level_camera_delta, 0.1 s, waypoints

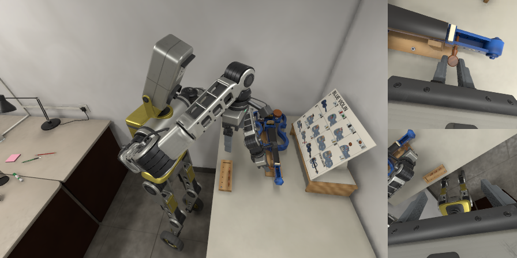R 95 436 448, 0 100 0, -47 0 -88, 110. L 313 848 617, 46 88 -8, -17 0 -99, 20. Base. Camera 931, -6 66 75, 100 9 0

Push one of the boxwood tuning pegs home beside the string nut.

L509500499500501500480 B500500500
